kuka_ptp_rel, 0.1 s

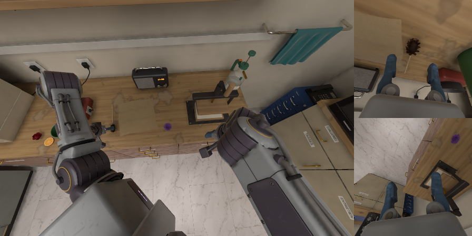R joints 145 -5 54 88 49 -56 6, 368 -7 370, 0 0 -100, 0 100 0, 72. L joints 124 59 -69 123 -52 30 -37, 81 519 100, 26 33 -91, -78 62 0, 66. Torso joints 664. Base. Camera 204 40 784, 30 28 -91, 67 -74 0

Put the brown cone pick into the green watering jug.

L: PTP_REL {A1 -0.27, A2 0.91, A3 1.94, A4 -1.57, A5 2.13, A6 0.14, A7 1.12}
